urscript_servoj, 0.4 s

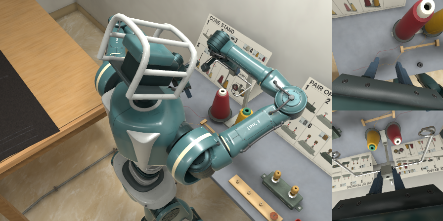R joints 109 16 -81 107 -96 98 90, 430 2 397, 47 0 -88, 0 100 1, 26. L joints 90 60 -105 138 -115 73 58, 352 187 173, 26 -9 -96, -39 -92 -2, 46. Torso joints 477. Base. Camera -283 -577 1271, 35 52 -78, 79 -61 -6
servoj([1.9046, 0.2832, -1.4195, 1.8755, -1.6808, 1.7128, 1.5764]) # right
rq_move(194) # right
servoj([1.5783, 1.0547, -1.8312, 2.4057, -2.0055, 1.2679, 1.0168]) # left
rq_move(148) # left
set_torso([0.477])
set_base([0.000, 0.000, 0.0000])

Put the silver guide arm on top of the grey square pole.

servoj([1.9100, 0.2554, -1.4259, 1.6340, -1.7149, 1.6771, 1.3612]) # right
rq_move(223) # right
servoj([1.4788, 0.6748, -1.8647, 2.3324, -2.0114, 1.3279, 1.1437]) # left
